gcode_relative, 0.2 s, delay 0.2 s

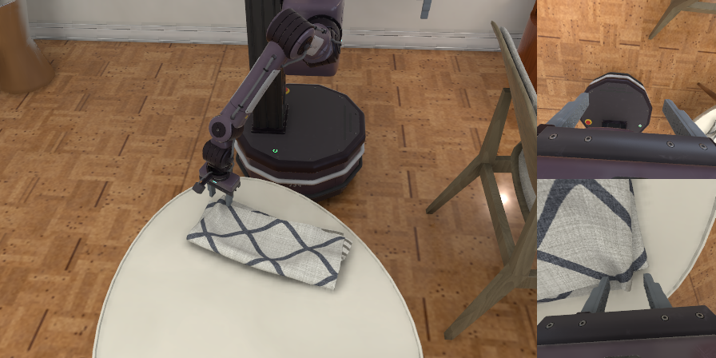R -201 -553 401, -9 14 -99, -90 41 14, 49. L 372 -49 765, 0 0 -100, 0 -100 0, 110. Camera 86 -1522 1489, -10 69 -71, 99 11 -3

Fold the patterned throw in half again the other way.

T1 G91 G1 X-0.6 Y0.4 Z-1.9
